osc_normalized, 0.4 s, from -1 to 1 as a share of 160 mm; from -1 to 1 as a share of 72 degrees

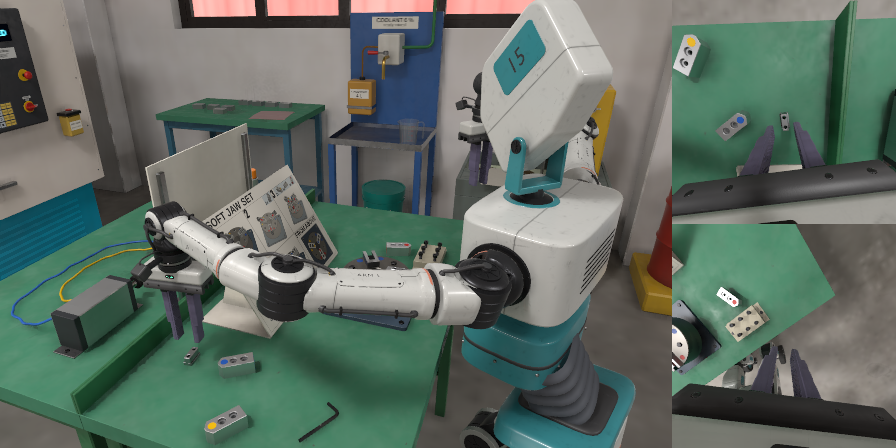R 329 -316 227, 0 0 -100, -38 -92 0, 24. L 550 494 69, 0 0 -100, 89 46 0, 36. Base. Camera -234 885 697, 61 -67 -42, -74 -67 -2

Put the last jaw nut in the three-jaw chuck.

[0.000, 0.000, 0.000, 0.000, 0.000, 0.000, 0.62, 0.008, 0.003, -0.145, 0.000, 0.000, -0.007, 0.44, 0.000, 0.000, 0.000]
